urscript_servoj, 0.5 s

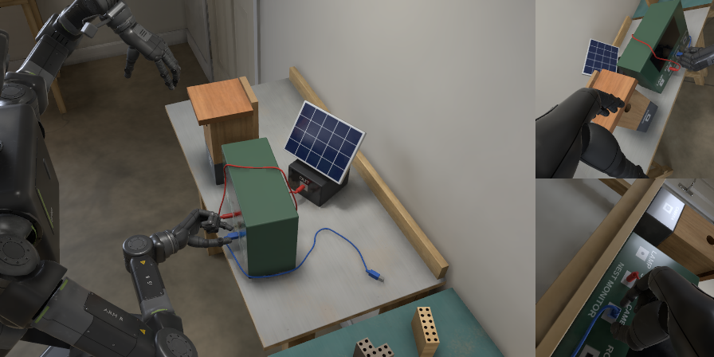R joints 51 27 -101 118 -40 -77 8, 436 -17 54, 94 -31 -14, 30 95 -4, 13, tips 15 27 124, 15 66 125, 6 44 74, -10 40 66, -21 39 60. L joints 82 75 -35 126 101 -98 21, 330 294 330, -6 8 -99, -86 51 9, 96, tips 15 12 123, 21 -106 124, 4 -106 125, -13 -107 122, -28 -104 102. Torso joints 291. Base. Camera 308 -812 1049, 20 68 -71, 96 -28 0
servoj([0.8931, 0.4779, -1.7572, 2.0557, -0.7016, -1.3416, 0.1398]) # right
rq_move(221) # right
set_thumb([0.015, 0.027, 0.124]) # right
set_index([0.015, 0.066, 0.125]) # right
set_middle([0.006, 0.044, 0.074]) # right
set_ring([-0.010, 0.040, 0.066]) # right
set_little([-0.021, 0.039, 0.060]) # right
servoj([1.4260, 1.3071, -0.6193, 2.1945, 1.7658, -1.7156, 0.3619]) # left
rq_move(0) # left
set_thumb([0.015, 0.012, 0.123]) # left
set_index([0.021, -0.106, 0.124]) # left
set_middle([0.004, -0.106, 0.125]) # left
set_ring([-0.013, -0.107, 0.122]) # left
set_little([-0.028, -0.104, 0.102]) # left
set_torso([0.291])
set_base([0.000, 0.000, 0.0000])

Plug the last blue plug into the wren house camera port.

servoj([0.9101, 0.6985, -1.6982, 2.3095, -0.5933, -1.3439, 0.1908]) # right
set_ring([-0.010, 0.040, 0.065]) # right
set_base([0.000, 0.000, 0.0001])
